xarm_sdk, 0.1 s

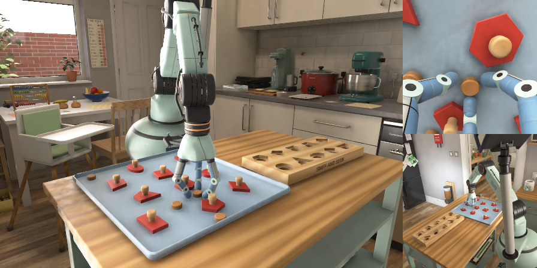R 500 -245 900, 0 0 -100, 18 98 0, 32, tips 0 -24 147, 21 12 147, -20 12 146. Base. Camera 1022 -637 1224, -76 59 -26, 61 79 0
arm.set_servo_cartesian([499.9, -245.5, 899.8, -179.9, -0.2, 169.4])
arm.set_gripper_position(191)
arm.move_thumb(0.0, -24.2, 146.7)
arm.move_index(20.7, 12.4, 146.6)
arm.move_middle(-20.3, 12.0, 146.2)
base.move(0.0, 0.0, 0.0)

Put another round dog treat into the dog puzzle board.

arm.set_servo_cartesian([500.0, -245.6, 899.2, -179.9, -0.1, 169.4])
arm.set_gripper_position(142)
arm.move_thumb(0.0, -19.2, 146.7)
arm.move_index(16.7, 9.3, 146.6)
arm.move_middle(-17.3, 10.0, 146.2)
